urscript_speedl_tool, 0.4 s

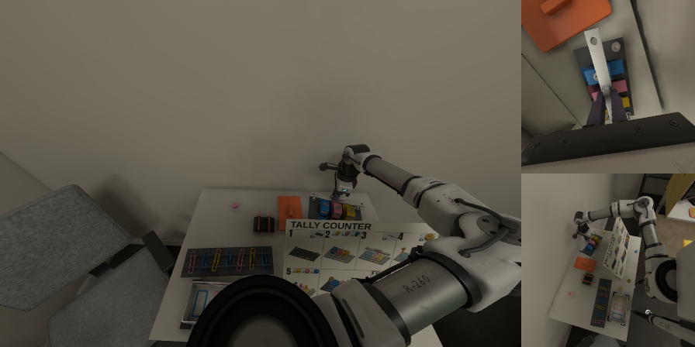R 313 584 447, 0 100 0, 26 0 97, 11. Base. Camera 693, 0 71 71, 100 0 0

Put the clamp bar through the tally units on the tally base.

speedl(in_tool([-0.009, 0.015, 0.004, 0.00, 0.00, 0.00]), a=5)
rq_move(255)
set_base([0.000, 0.000, 0.000])
